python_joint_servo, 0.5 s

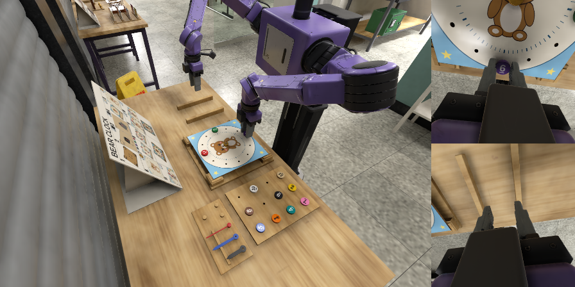R joints 130 28 48 109 99 74 -149, 459 -107 134, 0 0 -100, 17 -99 0, 40. L joints 127 57 41 141 -68 -77 106, 328 194 63, 0 0 -100, 16 -99 0, 26. Torso joints 729. Base. Camera 637 738 646, -21 -65 -73, -95 32 -2
right.servo_j([2.271, 0.480, 0.843, 1.902, 1.735, 1.291, -2.607])
right.gripper.move(0.040)
left.servo_j([2.224, 1.002, 0.718, 2.459, -1.190, -1.345, 1.849])
left.gripper.move(0.026)
torso.move(0.729)
base.move(0.000, 0.000, 0.000)

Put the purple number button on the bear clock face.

left.servo_j([2.205, 0.997, 0.707, 2.446, -1.216, -1.326, 1.849])
left.gripper.move(0.017)
